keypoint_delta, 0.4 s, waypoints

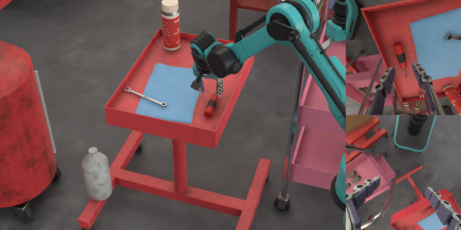R 463 1067 1432, 0 100 0, -91 0 -42, 116. L 86 1221 1519, 10 94 33, -96 0 30, 48. Camera 1304, -2 66 75, 100 3 0

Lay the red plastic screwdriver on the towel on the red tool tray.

R500500500500500500500500500 L507555499
